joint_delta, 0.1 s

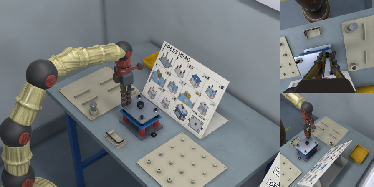R joints 5 10 20 80 0 70 -163, 622 -49 129, 0 0 -100, 38 93 0, 12. Torso joints 49. Base. Camera -514 -1050 1470, 59 47 -65, 62 -79 -1

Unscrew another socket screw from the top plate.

R500501500499500500501509 B500500500
